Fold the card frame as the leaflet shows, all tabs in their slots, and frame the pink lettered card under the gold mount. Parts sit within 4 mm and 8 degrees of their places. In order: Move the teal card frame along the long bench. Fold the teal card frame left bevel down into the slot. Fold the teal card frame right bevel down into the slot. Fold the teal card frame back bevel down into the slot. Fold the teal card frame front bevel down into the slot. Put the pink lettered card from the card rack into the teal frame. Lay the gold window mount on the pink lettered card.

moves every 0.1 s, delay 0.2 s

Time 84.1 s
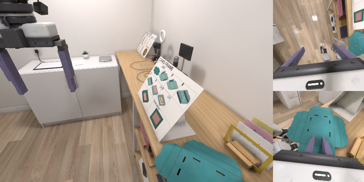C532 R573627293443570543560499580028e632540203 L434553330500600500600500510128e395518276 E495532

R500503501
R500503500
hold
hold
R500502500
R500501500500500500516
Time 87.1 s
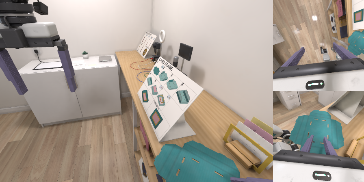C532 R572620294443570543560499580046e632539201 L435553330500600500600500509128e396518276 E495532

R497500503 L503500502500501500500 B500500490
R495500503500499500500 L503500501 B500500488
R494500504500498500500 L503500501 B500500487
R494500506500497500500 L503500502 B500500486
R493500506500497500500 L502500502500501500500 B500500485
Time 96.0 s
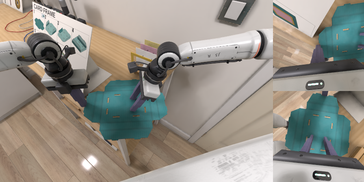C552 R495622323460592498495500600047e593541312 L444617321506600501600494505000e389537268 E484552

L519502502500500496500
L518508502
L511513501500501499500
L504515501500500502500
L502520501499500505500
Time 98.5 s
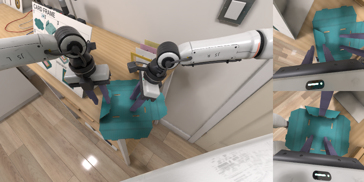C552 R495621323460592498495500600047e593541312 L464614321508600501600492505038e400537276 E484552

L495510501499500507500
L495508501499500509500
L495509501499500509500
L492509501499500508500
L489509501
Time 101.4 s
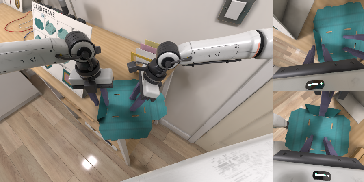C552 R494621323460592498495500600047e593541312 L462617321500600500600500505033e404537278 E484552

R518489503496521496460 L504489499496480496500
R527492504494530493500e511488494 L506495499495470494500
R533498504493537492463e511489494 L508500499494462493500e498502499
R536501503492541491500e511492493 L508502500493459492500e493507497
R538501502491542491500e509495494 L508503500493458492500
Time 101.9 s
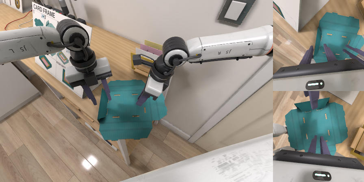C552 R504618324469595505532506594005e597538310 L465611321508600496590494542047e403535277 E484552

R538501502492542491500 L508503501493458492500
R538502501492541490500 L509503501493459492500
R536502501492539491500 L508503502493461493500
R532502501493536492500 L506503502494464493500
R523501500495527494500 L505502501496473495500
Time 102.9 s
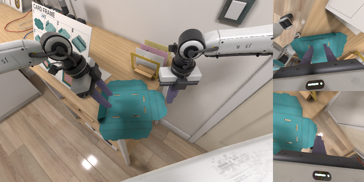C552 R534619324499600500600501506000e605534304 L472612321534594502494500600047e394539271 E484552

hold
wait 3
R500500500 L501500499
hold
hold
hold
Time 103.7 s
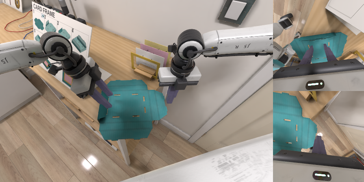C552 R534619324500600500600500506000e604534305 L472612321534594502495500600047e394539271 E484552

R500506500 L500508500
R501513499 L500516501
R500514499 L500519501500501500500
R498511500 L500516501
R494506500 L499514500
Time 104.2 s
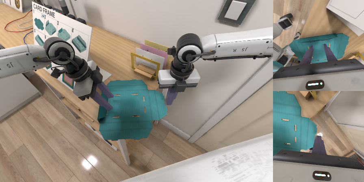C552 R534623324500600500600500506000e604535305 L472618321534594501495500600047e394542271 E484552

R491501499 L499512500
R491493499500500502500 L500510500
R491486500500500505500 L500512500
R489482500500500508500 L501513500
R488483500500500508500 L502513500
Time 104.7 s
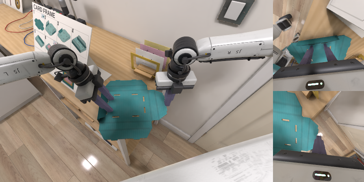C552 R532623324499600500600501505000e602536307 L472621322534594502496500600047e394544272 E484552

R488487500499499506500
R487492500
R484497500500500503500
R482503500500500504500
R484509500
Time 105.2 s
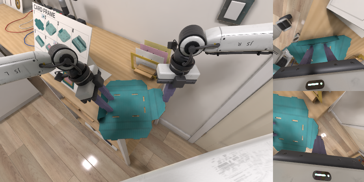C552 R528615324492600500600508505000e604534305 L472621322533594502496500600047e394544272 E484552

R491513501499499500500
R497513501500500497500
R498511501500500494500
R499508501500500493500e483496510
R498503502500500493500 Le501501501
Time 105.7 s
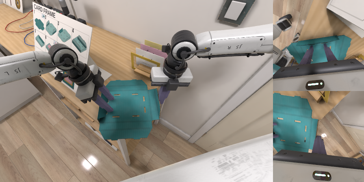C552 R525619324493600500600507505000e601535308 L472621322534594502496500600047e395544272 E484552

R498499502500500492500
R497495502500500492500
R495492501500500495500
R493490501
R491490501500500502500
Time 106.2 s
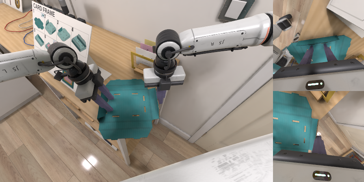C552 R524618324507600500600493505000e591532313 L472620322534594502496500600047e395542272 E484552

R488489501500500505538
R486490502500500506500
R485491502500500506500
R485495502500500508500
R485497502499500509500
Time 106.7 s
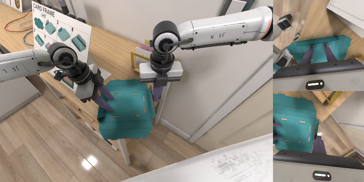C552 R519613324502600501600498505005e590530313 L472620322534594502496500600047e395542272 E484552

R488500501499499508500
R491502500500500505500
R493505500500500501500
R494508500500500498500
R497512501
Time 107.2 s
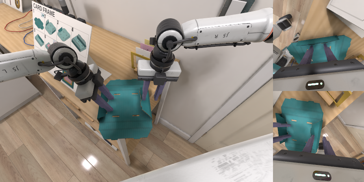C552 R512612324491600501599509506038e591532313 L472620322534594502496500600047e395542272 E484552

R500514501499500498469
R503513501499500498500
R505512501500500496500
R506511501500500492500
R507509501500500489500
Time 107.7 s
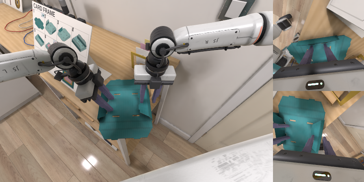C552 R511617324493600501600507505039e588534314 L472620322534594502496500600047e395542272 E484552

R508506501500500490500
R508507501499500492500
R510507502499500494500
R512506502
R512505502500500499500
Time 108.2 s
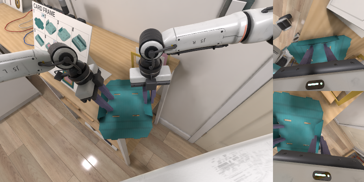C552 R513617324506600501600494505016e581533317 L472620322534594502496500600047e395542272 E484552

R511505501499500500517
R503505500499500502500e506499498
R495506500499500503500
R493506500499500502500
R494506500499499501500
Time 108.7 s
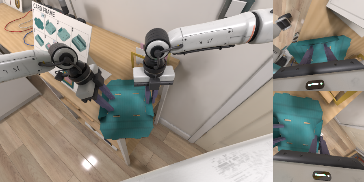C552 R514618324501600501600499505012e585532316 L472620322534594502496500600047e395542272 E484552

hold
hold
hold
hold
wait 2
R500502502
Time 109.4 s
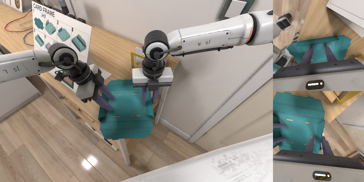C552 R512619323500600500600500506030e584533316 L473620322535594502496500600047e395542272 E484552

hold
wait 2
R499497501500500500506 L499511498
R499493502 L499508498
R499487502500501500500 L500499498500500501500
R498484504500504500466 L501489497500502502522
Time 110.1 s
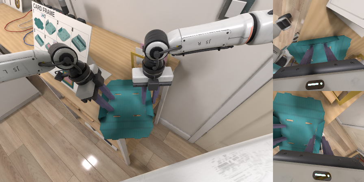C552 R512618324500600501600500506030e584533315 L473620322535594502496500600047e395542272 E484552

R494485510500512500500 L503481497503509504500
R489491518500520500500 L506481497507517507500
R483499527500530500500 L510489496510527511500
R479506533500538500500 L512496495513535514500
R477508536500542500500 L514499495514540516500
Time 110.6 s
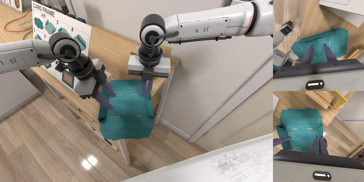C552 R508611330500600501598500482000e582530316 L474613320527596503515493599047e397537273 E484552

R476508537500543500500 L514499495515541516500
R476508536501543500500e464504505 L514499495515541516500
R476508536501542500500 L515498495515541516500
R478509535501540500500 L515499496514539516500
R480509532501537500500 L515499497513535515500
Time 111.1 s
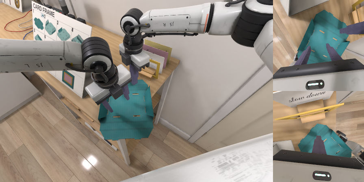C552 R495616349501600499555499416000e564534319 L482613317504598519582486555069e409530280 E484552

R485506524502528500500 L512498498510527511500
R491504515502517500500 L508499498506518507500
R495502508502508501500 L504500499503508503500
R498501503 L501501500501502500500
hold
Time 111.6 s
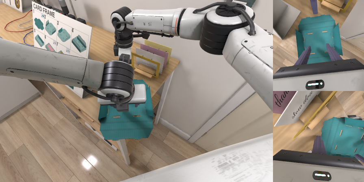C552 R486619363500600500505500400000e547538319 L488612316498593538600500504069e420524283 E484552

R500500501500500500500
hold
hold
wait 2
R500500499
hold
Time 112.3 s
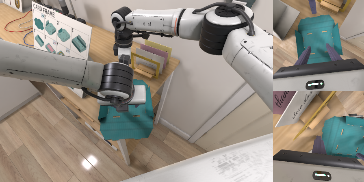C552 R486619363500600500505500400000e547538319 L488612317499593538600499504069e419524283 E484552

hold
hold
R499505500 L501508500
R499511500 L501517500
R499512500 L501519500
R500509499 L499517500
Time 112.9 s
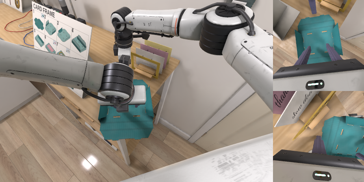C552 R486620363500600500505500400000e547539319 L488613317499593538600499504069e420525283 E484552

R500505494 L499515499
R501501490 L499512499
R501495489497500500500 L499511500
R500488491494499499500 L499513500
R499486489493499499500 L499514502
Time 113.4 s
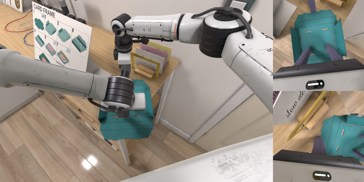C552 R486623362500600501505501400000e548540319 L488621317499592538600499504069e421529285 E484552

R498486490 L499514503
R498488489495500500500
R498489489
R499490489
R499491488497499500500
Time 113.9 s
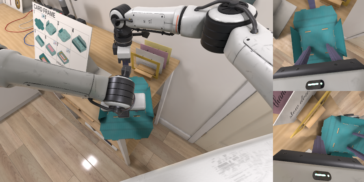C552 R486616360501600496504496400000e547537320 L488621317499592538600500504069e421529285 E484552

R499493487
R499495486498500500529
R499497485
R499499485
R499501484
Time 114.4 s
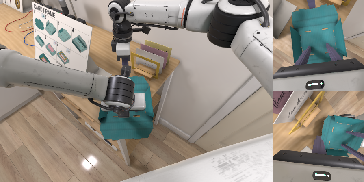C552 R487610355501600496505496400000e551533320 L488621317499592538600500504069e421529285 E484552

R500504484
R500504487
R501506487499500500500
R501509488500499500500
R501512489501499500500
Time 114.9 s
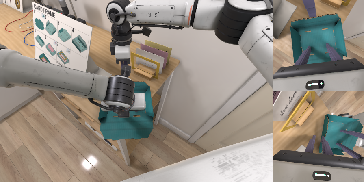C552 R487609348501600495505495400028e554532320 L488621317499592538600500504069e421529285 E484552

R501516489501500500500
R501519490501500500500
R501521492502500500500
R501520495502500500500
R501518496502500500500
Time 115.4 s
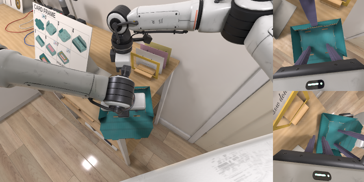C552 R487612343500600498505498400029e558532321 L488621317499592538600500504069e421530285 E484552

R501517495501500499479
R501516496500500499500
R501513499
R501510502500500500500
hold
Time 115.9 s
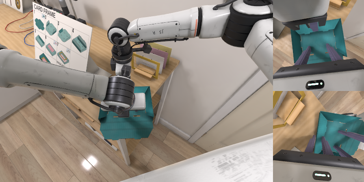C552 R487618340500600503505503400029e558534321 L488621317499592538600500504069e421530285 E484552

R500507502500499500500
R500507504
R500507505
R500508506
R500508507499500500500
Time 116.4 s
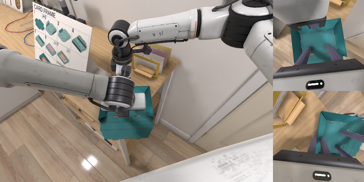C552 R487619341500600503505503400017e558535321 L488621317499592538600500504069e421530285 E484552

R500508505498500500500
R500508503498500500500
R500507502498500500517
R500506500500499500500
R500505499
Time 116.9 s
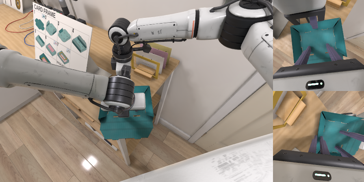C552 R487619342500600499505499400013e557535321 L488621317499592538600500504069e421530285 E484552

R500505499501500500500
hold
hold
hold
hold
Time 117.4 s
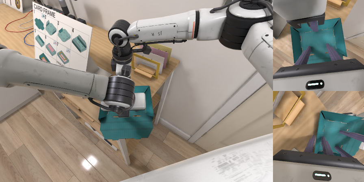C552 R487620341500600500505500400030e558535321 L488621317499592538600500504069e421529285 E484552

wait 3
R501502503
hold
R500502503
hold
hold
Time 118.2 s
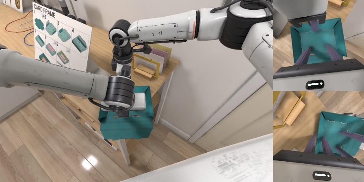C552 R487620341500600500505500400030e558535321 L488621317499592538600500504069e421529285 E484552

R500498501500500500506 L499512503
R500493501 L499510502
R500487501499499500500 L500504501499498500500
R500483500499496500539 L500498500499496499460
R500484499498488502500 L500492494498488498460
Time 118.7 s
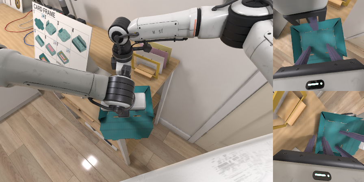C552 R487617341500600500505500400033e558534320 L488621317499593538600500504069e421529285 E484552

R500488496496480504500 L499488485497479496460
R499496494493470506500 L500492476495470494500
R499501493492462507500 L500499470493463492460e505505502
R499503492492459507500 L500503467492460492464e504508502
R499503491492459507500 L501502467492458492500e500510501
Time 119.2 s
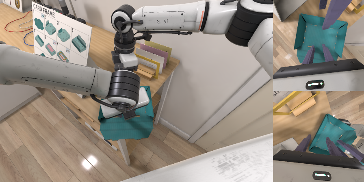C552 R487611339495599491542494410069e561533320 L488617308493595529591494542029e422529285 E484552

R500504491491458508500 L501502467492458491500e495511499
R501503492491458508500 L501501468492458491500
R502502491492460508500 L502501469492460492500
R502501492494464507500 L502500472493464493500
R501502494495473505500 L502500479495474495500
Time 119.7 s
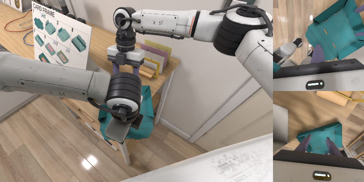C552 R487612334496595470595494468069e557540320 L489617290494599509532494595000e420534284 E484552

R500502497497483503500 L502501487496483497500
R501501499499492502500 L501501494498491498500
hold
R500501500500500500500
hold
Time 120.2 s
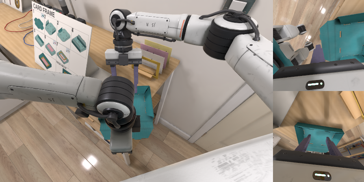C552 R489612332501593463600501505069e552542319 L490617282500600500496500600000e416538283 E484552

hold
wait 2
R500499499
hold
R500499499
hold
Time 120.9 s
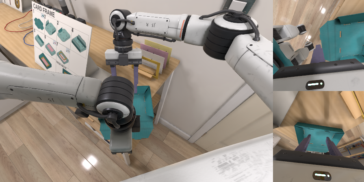C552 R488612331501593463600501505069e552542319 L490618282500600500496500600000e416538283 E484552

hold
R500509500 L500507500
R501518500 L500513500
R501520500 L500514500
R500517501 L500511502
R501515500 L500506507
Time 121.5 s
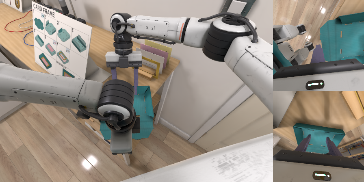C552 R489616331501593463600501505069e552544319 L490620282500600500496500600000e416540283 E484552

R501512500 L499501511
R500510500 L500493508502500500500
R500512499 L500487509505500500500
R500513498 L500485509506500500500
L501485509505500500500
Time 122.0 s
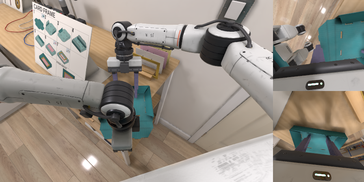C552 R489621332501593464600501505069e551547319 L490622284500600500496500600000e416541284 E484552

R500513497499500500500 L501485510
L501486510
L500487511
L500488512502500499500
L500489513
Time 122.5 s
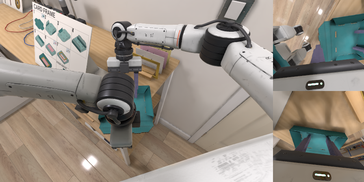C552 R489621332501593464600500505069e551547319 L490615287499600506496494600000e416536284 E484552

L500491514500500500529
L500492515
L500493516
L501495517
L500498518
